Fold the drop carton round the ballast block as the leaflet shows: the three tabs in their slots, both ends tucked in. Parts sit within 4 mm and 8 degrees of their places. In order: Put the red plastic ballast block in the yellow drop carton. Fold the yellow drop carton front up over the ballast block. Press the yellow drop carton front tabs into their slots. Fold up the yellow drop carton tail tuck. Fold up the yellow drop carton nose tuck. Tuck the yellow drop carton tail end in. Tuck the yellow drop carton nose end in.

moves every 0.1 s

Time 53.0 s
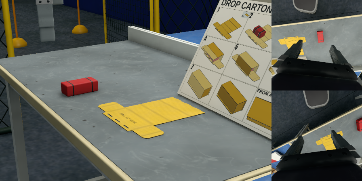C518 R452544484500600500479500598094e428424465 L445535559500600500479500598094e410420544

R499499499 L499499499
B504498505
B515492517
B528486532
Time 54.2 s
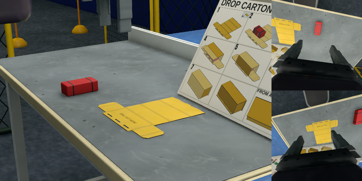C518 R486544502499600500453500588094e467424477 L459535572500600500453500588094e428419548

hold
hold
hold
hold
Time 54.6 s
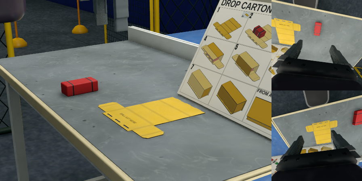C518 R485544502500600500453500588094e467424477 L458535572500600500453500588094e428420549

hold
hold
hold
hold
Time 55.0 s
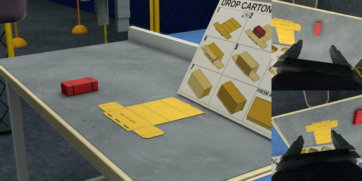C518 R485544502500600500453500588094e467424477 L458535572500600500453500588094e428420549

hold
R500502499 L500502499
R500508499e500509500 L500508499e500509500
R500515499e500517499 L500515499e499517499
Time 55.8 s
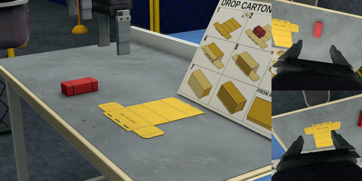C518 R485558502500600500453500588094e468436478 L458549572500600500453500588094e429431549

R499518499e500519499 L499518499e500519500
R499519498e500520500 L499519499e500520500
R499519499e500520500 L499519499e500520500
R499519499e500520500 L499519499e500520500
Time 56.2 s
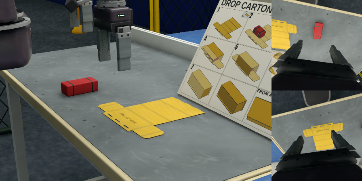C518 R485566502500600500453500588094e468445478 L458558572500600500453500588094e429440549

R500518499e500519499 L499518499e500520499
R500514499e498517497 L500513499e497517497
R499507499 L500506499
R499501499
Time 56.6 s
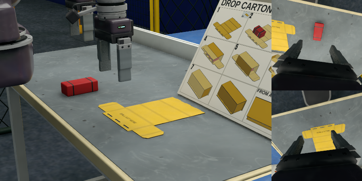C518 R485572502500600500453500588094e467451477 L458563572500600500453500588094e428447549

hold
hold
hold
R506503498500493500500 L498505499
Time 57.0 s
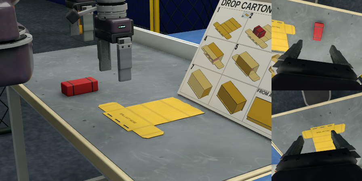C518 R485572502500600500452500588094e467451478 L458563573500600500453500588094e428447549

R513505498500486500500 L497511499500500500494
R516506498500485500500 L497515499500499500500
R516505499500485500500 L496518498500499500492
R515505498500484500500 L496519498
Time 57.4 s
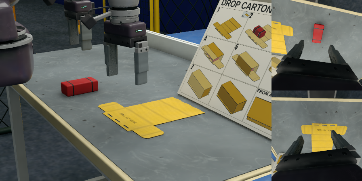C518 R492574502499600500432500574094e472454478 L457571572500600499453500588084e431451552

R515506497500484499500 L496520499501499500496
R515506498501484499500 L496520499
R516505498500484500500 L496521499500499499497
R517505498500485500500 L495520499
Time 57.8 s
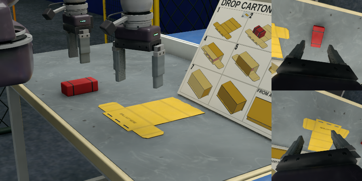C518 R500577501499600500416500555094e477457478 L455580572500600500451500587077e435457556

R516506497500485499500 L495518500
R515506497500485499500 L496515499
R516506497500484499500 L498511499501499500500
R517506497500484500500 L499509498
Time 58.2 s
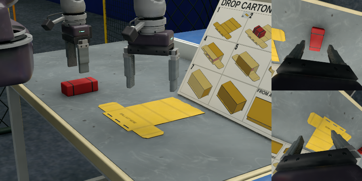C518 R507580501500600500406500533094e482461478 L454587572500600500450500587077e438462559

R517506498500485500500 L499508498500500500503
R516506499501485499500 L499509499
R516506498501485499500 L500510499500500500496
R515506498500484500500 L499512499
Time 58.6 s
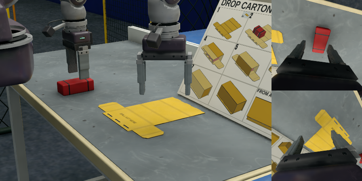C518 R514583500500600500401499513094e487465478 L454591572500600500450500587075e440466560

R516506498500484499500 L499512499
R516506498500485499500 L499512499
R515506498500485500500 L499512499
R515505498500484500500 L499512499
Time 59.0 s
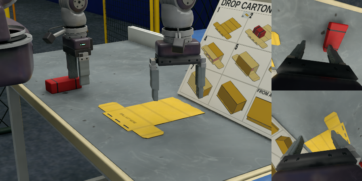C518 R522586499499600500401499485094e491470477 L454595572500600501450499587074e442470562

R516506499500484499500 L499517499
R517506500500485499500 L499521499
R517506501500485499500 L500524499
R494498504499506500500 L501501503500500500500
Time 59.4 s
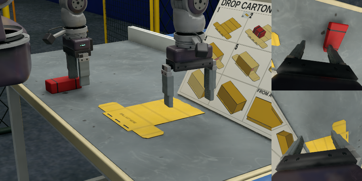C518 R527589499500600500406500466094e495475477 L454595572499600502451497587075e443471561

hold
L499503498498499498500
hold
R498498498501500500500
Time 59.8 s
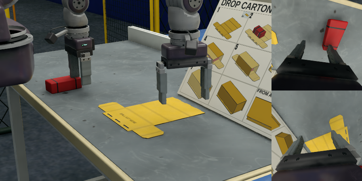C518 R525587500500600499403499475094e493472477 L455595574499600503451497587075e442470560

L497501496
hold
R501500499500499500500 L498498498
R503501499500497500500 L498494498
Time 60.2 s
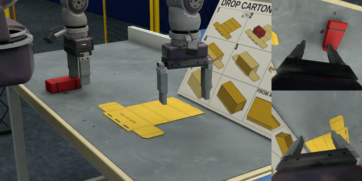C518 R525588500499600500403499475094e493472477 L455595573499600502451498587075e442470561

R504501498500496500500 L499490498
R504501498500495500500 L499490498500500500505
R505501498500494500500 L496493500499500500500
R506502499500493500500 L491496503499499499500
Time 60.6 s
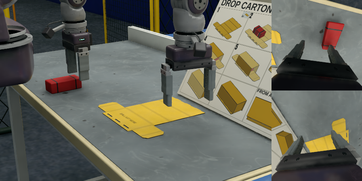C518 R527588499499600500406499466094e494474477 L453591573500600501451499587080e440467560

R507502499501493499500 L486498505
R507502499501494499500 L483499507499498500503
R507501498500494500500 L481499507499498500500
R506501498500494500500 L480500507499498500500
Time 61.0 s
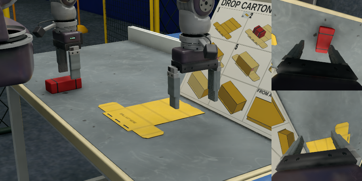C518 R531589499499600500410499457094e496476476 L446591576500600500449500586083e436466564

R505502499500495499500 L482500506
R503502499500496499500 L485499504499499500500
R502500499501497500500 L490499502
L496499500500500500505
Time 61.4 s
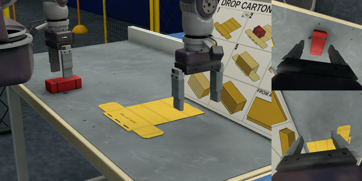C518 R532590499500600501412500452094e497477476 L441591578500600498447502585083e431465567

R500500499500500500500
L499499499500500500497
hold
hold
hold
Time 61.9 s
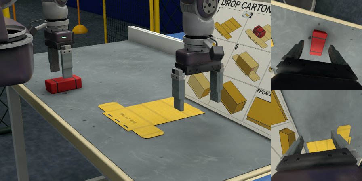C518 R532590499500600500412500452094e497477476 L441591578500600498447502585085e431465567

R499499499 L500500499
hold
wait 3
R499499499 L499499499
R499498498 L498498499
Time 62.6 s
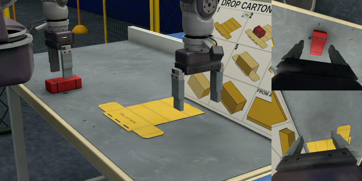C518 R532590499500600500412500452094e497477476 L441591578500600498447502585085e431466567

hold
R499499499
hold
hold
L500500499500500500503
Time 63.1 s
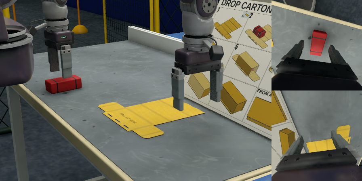C518 R532590499500600500412500452094e497477476 L440591578500600498447502585085e431465567

L500502500
L500504501501500500495
L500504502501500500492
L501504502
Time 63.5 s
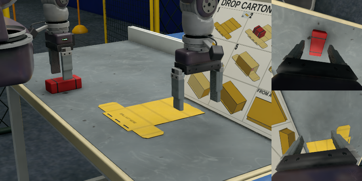C518 R532590499500600500412500452094e497477476 L441593578500600499447501585080e432467568

L501505502501500500500
L501504501
L500504500501500500497
L500505500
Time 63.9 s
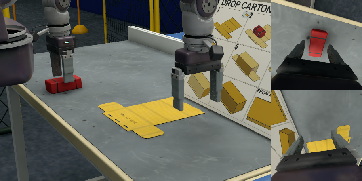C518 R532590499500600500412500452094e497477476 L441595579500600500447500585077e433469569

L499505500
L499504500500500500496
L499504499
L500504499
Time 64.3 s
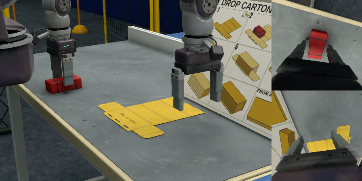C518 R532590499500600500412500452094e497477476 L441598579500600500447500585073e434471571

L500504500
L499505499500500500497
L499505499
L500504499
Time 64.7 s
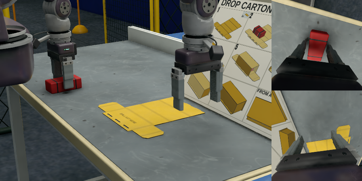C518 R532590499500600500412500452094e497477476 L441600580500600500447500585070e434474571

L500503499
hold
hold
hold
L499499499500500500460
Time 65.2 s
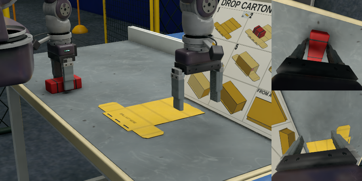C518 R532590499500600500412500452094e497477476 L441601580500600500447500585070e435474572

L499499499500500500460
L499499499500500500460
L499499499500500500490
L499499499500500500490
L500499499500500500490
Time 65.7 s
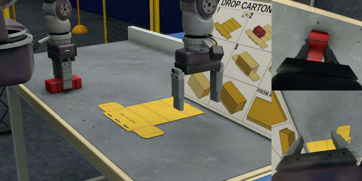C518 R532590499500600500412500452094e497477476 L441601579500600500447500585050e435474572

hold
hold
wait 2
L500492499500504500500
L501484498500507500500
